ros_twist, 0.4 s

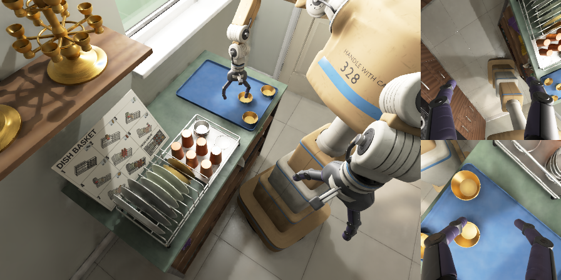R 191 -453 949, 11 22 -97, 90 -44 0, 88, tips 0 -53 146, 0 52 147. L 440 172 1338, 0 0 -100, 0 -100 0, 126, tips 0 75 146, 0 -74 147. Base. Camera 728 179 1848, -28 -45 -85, -86 52 1

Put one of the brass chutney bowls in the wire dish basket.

right_twist: {linear: {x: -0.181, y: -0.041, z: -0.026}, angular: {x: 0.00, y: 0.00, z: 0.00}}
right_gripper: {position: 0.090}
right_thumb: {thumb_x: 0.000, thumb_y: 0.000, thumb_z: 0.000}
right_index: {index_x: 0.000, index_y: 0.000, index_z: 0.000}
left_twist: {linear: {x: -0.001, y: 0.000, z: -0.001}, angular: {x: 0.00, y: 0.00, z: 0.00}}
left_gripper: {position: 0.126}
left_thumb: {thumb_x: 0.000, thumb_y: 0.000, thumb_z: 0.000}
left_index: {index_x: 0.000, index_y: 0.000, index_z: 0.000}
cmd_vel: {linear: {x: 0.000, y: 0.000}, angular: {z: 0.000}}
